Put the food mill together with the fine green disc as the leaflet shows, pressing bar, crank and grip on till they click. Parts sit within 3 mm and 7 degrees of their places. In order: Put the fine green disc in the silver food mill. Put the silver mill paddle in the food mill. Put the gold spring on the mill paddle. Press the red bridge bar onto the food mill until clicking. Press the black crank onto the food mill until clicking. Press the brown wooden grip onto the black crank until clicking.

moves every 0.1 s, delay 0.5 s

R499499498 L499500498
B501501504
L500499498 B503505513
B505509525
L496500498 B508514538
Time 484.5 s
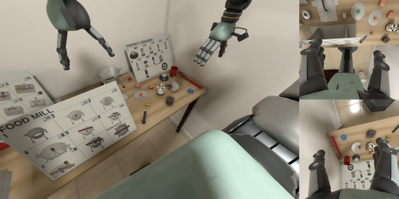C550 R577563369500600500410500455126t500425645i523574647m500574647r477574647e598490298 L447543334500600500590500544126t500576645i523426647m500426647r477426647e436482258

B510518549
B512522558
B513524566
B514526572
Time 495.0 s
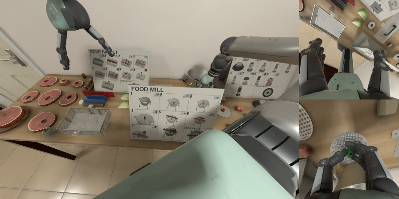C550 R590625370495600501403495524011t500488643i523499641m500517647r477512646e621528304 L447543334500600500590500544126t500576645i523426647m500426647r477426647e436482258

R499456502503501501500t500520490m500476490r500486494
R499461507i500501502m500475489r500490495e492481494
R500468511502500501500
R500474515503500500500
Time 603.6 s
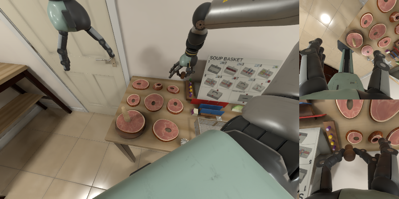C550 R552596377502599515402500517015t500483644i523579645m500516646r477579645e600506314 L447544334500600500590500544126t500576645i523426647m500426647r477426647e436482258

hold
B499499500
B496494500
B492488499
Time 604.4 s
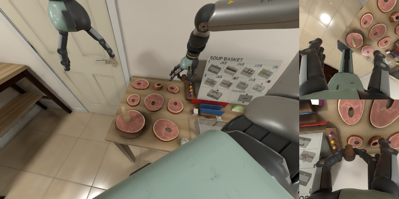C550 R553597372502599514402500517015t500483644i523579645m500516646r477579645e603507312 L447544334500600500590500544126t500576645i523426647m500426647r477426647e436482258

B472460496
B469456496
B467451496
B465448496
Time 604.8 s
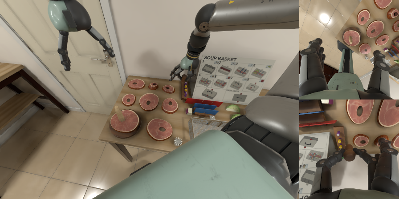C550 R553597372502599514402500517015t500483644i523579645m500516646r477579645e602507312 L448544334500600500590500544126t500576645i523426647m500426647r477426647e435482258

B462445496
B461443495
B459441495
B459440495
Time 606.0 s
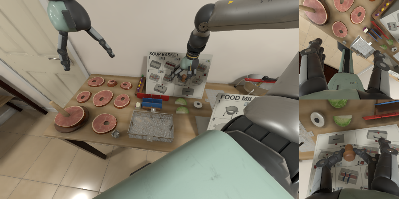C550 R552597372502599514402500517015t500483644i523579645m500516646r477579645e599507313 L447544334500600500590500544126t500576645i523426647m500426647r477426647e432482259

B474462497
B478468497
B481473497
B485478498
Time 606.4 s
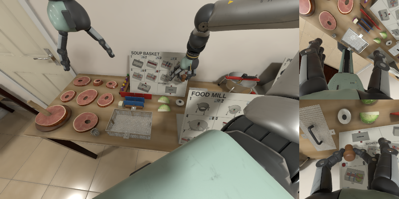C550 R552597372502599514402500517015t500483644i523579645m500516646r477579645e599507313 L447544334500600500590500544126t500576645i523426647m500426647r477426647e432482259

B489484499
B494490500
hold
hold
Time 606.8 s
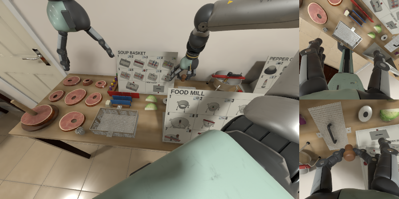C550 R552597372502599514402500517015t500483644i523579645m500516646r477579645e600507313 L447544334500600500590500544126t500576645i523426647m500426647r477426647e433482259

hold
hold
hold
hold
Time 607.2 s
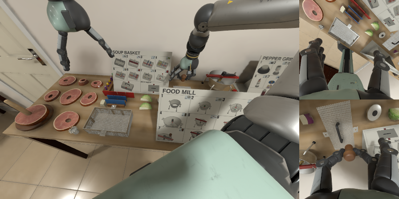C550 R552597372502599514402500517015t500483644i523579645m500516646r477579645e601507313 L447544334500600500590500544126t500576645i523426647m500426647r477426647e434482259

hold
hold
hold
hold
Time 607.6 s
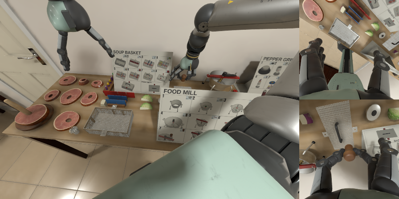C550 R553596372502599514402500517015t500483644i523579645m500516646r477579645e603507312 L447544334500600500590500544126t500576645i523426647m500426647r477426647e436482258

R502491498500501500500e497492496
R506483497500503500500e496484490
R517480495501504500500e501482482
R530482493501506500500e510488477
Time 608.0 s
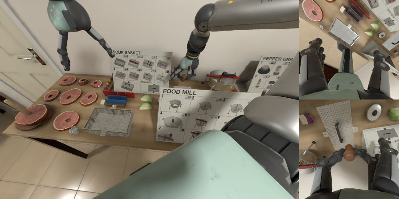C550 R552597372502599514402500517015t500483644i523579645m500516646r477579645e603507312 L447544334500600500590500544126t500576645i523426647m500426647r477426647e436482258

R544488491500508500500e516493472
R553494490500509501500e520500472
R556498492500510500500e518500473
R555500495500510500500e512498477
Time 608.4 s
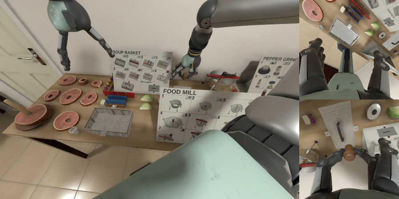C550 R554592372503599514402500520015t500483644i523579645m500516646r477579645e602504310 L447544334500600500590500544126t500576645i523426647m500426647r477426647e436482258

R555501500501511500500
R554501505501511500500
R553501510500510500500
R553500515500510500500
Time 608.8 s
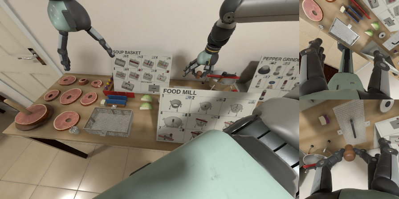C550 R574588369503599514405498531015t500483644i523579645m500516646r477579645e609501298 L447544334500600500590500544126t500576645i523426647m500426647r477426647e436482259

R552500519500511499500e496503513
R551500521501511499500
R549500523501510500500
R549500523501509500500
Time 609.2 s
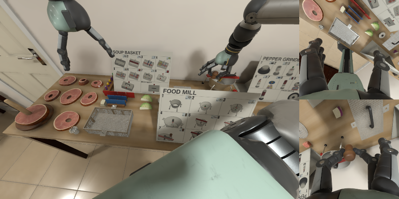C550 R598589370504599514411497546015t500483644i523579645m500516646r477579645e615502289 L447544334500600500590500544126t500576645i523426647m500426647r477426647e436482259

R546500521501508500500
R541499519501508500500
R533498515501506500500
R525498511500503499500
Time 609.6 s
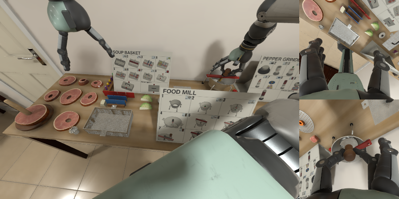C550 R620590379505599513420496559015t500483644i523579645m500516646r477579645e614504293 L447544334500600500590500544126t500576645i523426647m500426647r477426647e435482258

R517499507
R510499504
R505498500
hold
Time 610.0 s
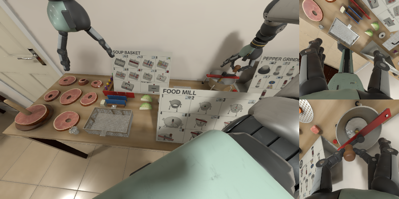C550 R640590388506599513427495569015t500483644i523579645m500516646r477579645e610509305 L447544334500600500590500544126t500576645i523426647m500426647r477426647e435482258

R500498498501500500500
R499499498
hold
R499500498
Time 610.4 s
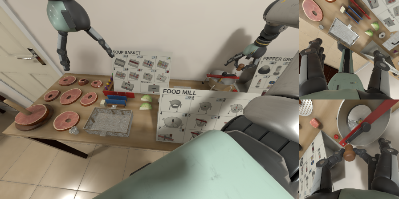C550 R647590391507599512428496570015t500483644i523579645m500516646r477579645e606512313 L447544334500600500590500544126t500576645i523426647m500426647r477426647e435482258

R498504498
R498508499
R498510499
R499509498501501500500
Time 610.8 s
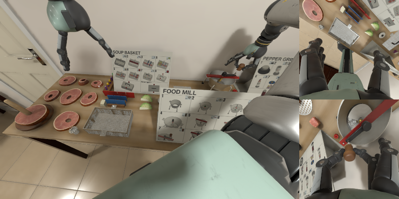C550 R647590392507599513428496570015t500483644i523579645m500516646r477579645e606512313 L447544334500600500590500544126t500576645i523426647m500426647r477426647e435482258

R499508497
R499506497
R499507497
R499508498
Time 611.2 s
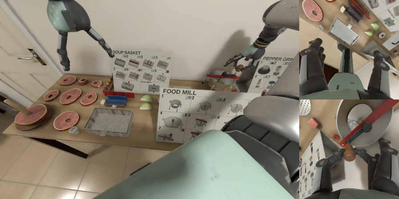C550 R647593392507599513428496570015t500483644i523579645m500516646r477579645e607513313 L447544334500600500590500544126t500576645i523426647m500426647r477426647e435482258

R499508499
R499505499
R499504497
R499503497
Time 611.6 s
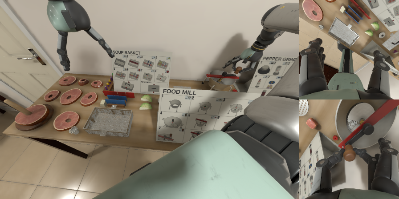C550 R647596392507599514429495570015t500483644i523579645m500516646r477579645e609515312 L447544334500600500590500544126t500576645i523426647m500426647r477426647e435482259

R499504497
R499505498
hold
L500500499
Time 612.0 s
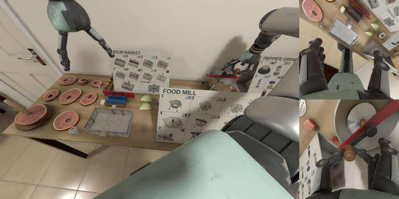C550 R646600392507599514429495570015t500483644i523579645m500516646r477579645e609516312 L447544334500600500590500544126t500576645i523426647m500426647r477426647e435482258

R498504498
hold
Rt500523490i500499500m500464480r500499500
Rt500517493i500498500m500472486
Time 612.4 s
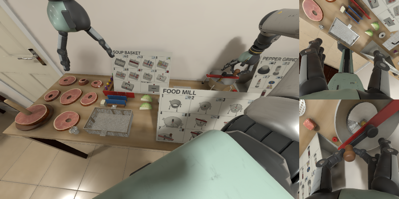C550 R647600392507599514429495570015t500483644i523579645m500516646r477579645e610517312 L447544334500600500590500544126t500576645i523426647m500426647r477426647e435482259

R498503498t500511496m500480492r500498500
R497502498t500509497m500485494
R497501498t500507498m500488496
R498501498t500506498i500501500m500491497
R498500498t500505499i500502500m500493498r500502500
Rt500504499i500504498m500495498r500504499
R498499498i500506497m500496499r500506497
R499498498t500504499i500507496r500507496
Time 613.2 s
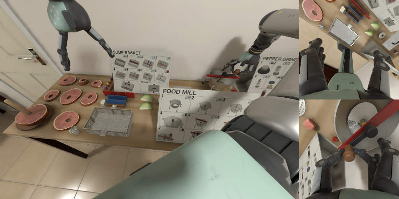C550 R647600392507599514429495570016t500481644i523576645m500515646r477577645e610517312 L447544334500600500590500544126t500576645i523426647m500426647r477426647e435482259

R499498498t500503499i500508496m500497499r500508496
R499497498i500507496r500507496
R499496498i500506497r500506497
R499495498i500505497r500504497
Rr500503498
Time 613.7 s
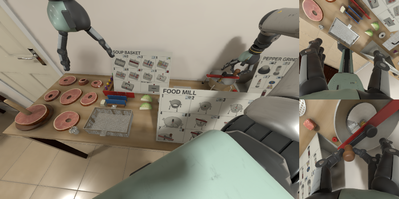C550 R646600392507599514429495570018t500480645i523581643m500516646r477581643e610516312 L447544334500600500590500544126t500576645i523426647m500426647r477426647e435482258

Ri500503498m500496499r500503498
R500497497t500502500
hold
Ri500501499r500501499
